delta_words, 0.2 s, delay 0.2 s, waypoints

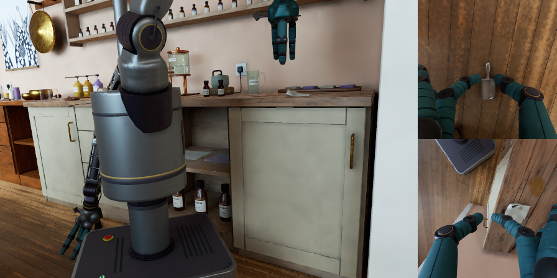R 319 -82 1274, -1 100 0, 28 0 96, 21, tips 0 -26 232, 37 163 208, 0 23 235, -37 156 213. L -767 906 1576, -22 97 10, 38 -1 93, 35, tips 0 33 232, 37 -160 210, 0 -30 234, -37 -157 213. Camera 992, -1 20 98, 100 5 0

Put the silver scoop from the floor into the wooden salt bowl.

R right 1 down 1 tipaway 1 open 1t500499500i500502499m500500500r500507493 L left 1 down 10 tipaway 0 open 1t500500500i500496496m500499500r500497497
